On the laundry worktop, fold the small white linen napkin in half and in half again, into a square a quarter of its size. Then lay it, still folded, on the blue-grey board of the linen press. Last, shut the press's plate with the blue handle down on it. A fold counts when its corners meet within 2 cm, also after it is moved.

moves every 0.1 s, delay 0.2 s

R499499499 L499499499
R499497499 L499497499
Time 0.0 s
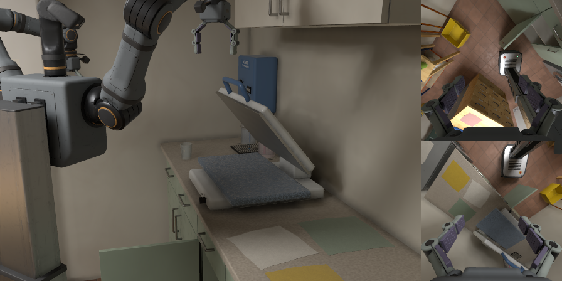C515 R501519563500600500414500550106e462492498 L357562673500600500586500450106e305491611

R499490499e500491501 L499490499e501491500
R499481498e500482501 L499481499e501482500
R499472498e499474501 L499472499e502474499
R499469498e498472503 L499469498e503472499
R499470499e499472503 L499470498e502473499
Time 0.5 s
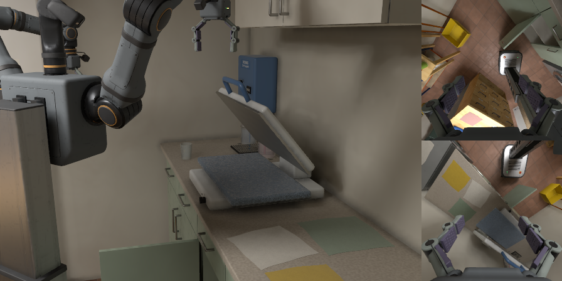C515 R501515563500600500414500550106e462487498 L357558673500600500586500450106e306486611

R499473499e500473502 L499472499e501473500
R499475499e501475500 L499475499e500474502
R499481499e504478497 L499481499e499477504
hold
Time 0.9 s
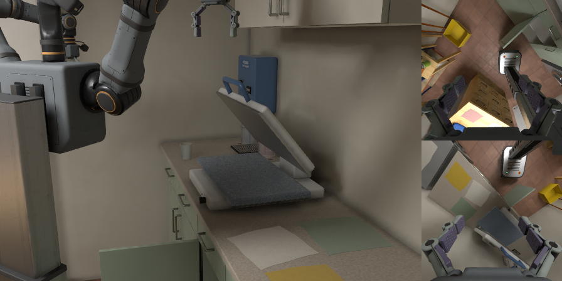C515 R500503563500600500414500550106e461477498 L356547673500600500586500450106e306477610

hold
hold
hold
R499498499
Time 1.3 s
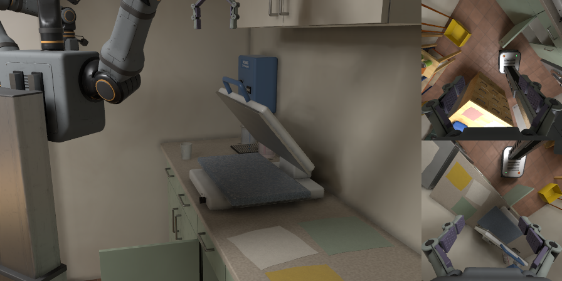C515 R500501563500600500414500550106e462474497 L356545673500600499586500450106e305474611

hold
hold
R502501499500501500500 L499499499
R508504499501504500500
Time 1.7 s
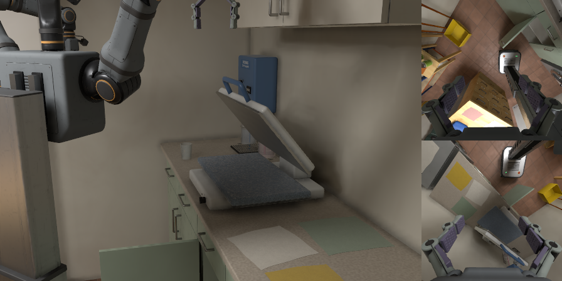C515 R500501563500600500414500550106e462474498 L356544673500600500586500450106e305474611

R516510500501508500500
R526516501501513499500
R535524502501517499500
R543532503502522499500
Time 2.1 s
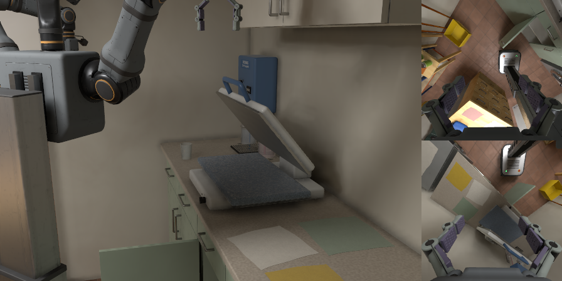C515 R507505563500600501419499559106e466476498 L356544673500600500586500450106e305474611

R549541504503526500500
R554551505503530500500
R557561506503534500500
R558572506502537500500
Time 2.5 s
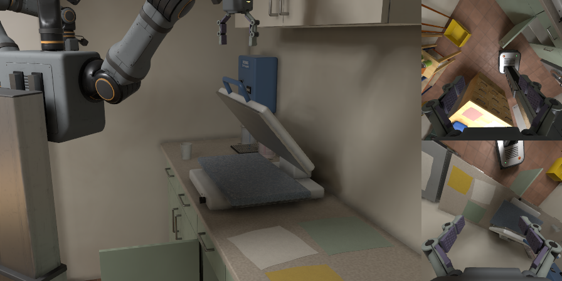C515 R524520565500600504442497581106e480486498 L356544673500600500586500450106e305474611

R556581506502540500500
R551591506501542500500 L499499499
R545598505501544500500
R537605503501544501500
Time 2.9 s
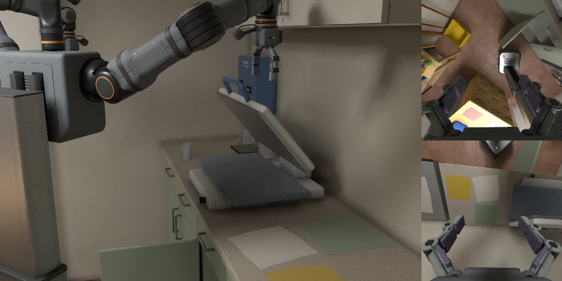C515 R544549567500600506487494599106e495505499 L357544673500600500586500450106e305474611

R528608501500544501500
R517610499500543501500e510578505 Le502499502
R508608497499542501500
R499604496499540501500
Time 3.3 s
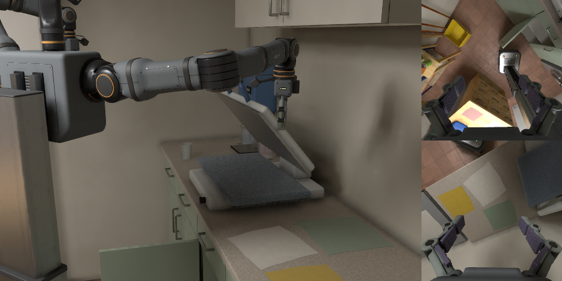C515 R554587568500600505539495592106e502530501 L357544673500600500586500450106e305474611

R492597495498537500500
R486588494497533500500
R482578494497529500500
R480566494498525500500
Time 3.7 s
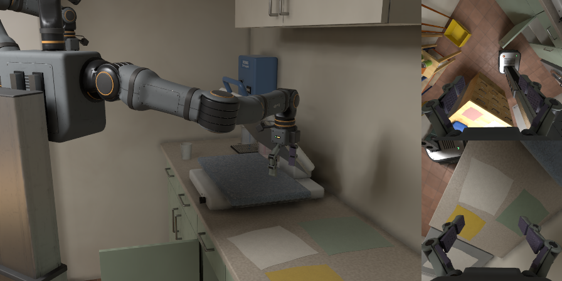C515 R552621566500600503574498567106e500555502 L357544673500600500586500450106e305474611

R480554494498521500500
R483540495499516500500
R488526496499510500500
R493513498500505500500
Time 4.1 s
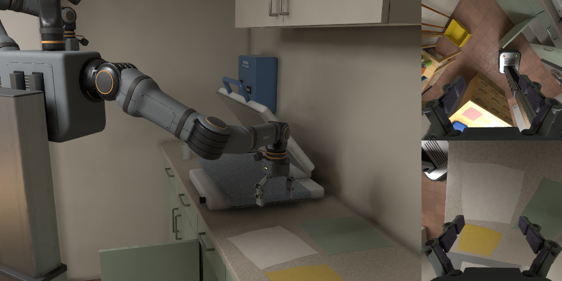C515 R546639564500600500588500548106e494568503 L357544673500600500586500450106e305473611

hold
R498500499
hold
hold
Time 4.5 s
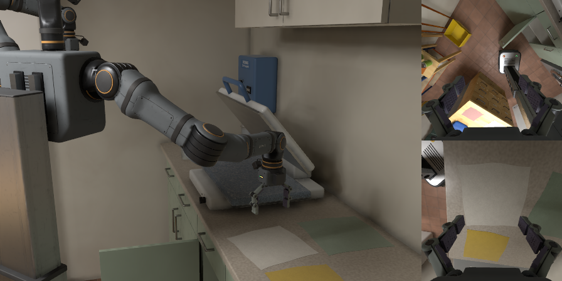C515 R545642564500600500590500544106e493571503 L357544673500600500586500450106e305473611

hold
hold
R498498498
R498497498
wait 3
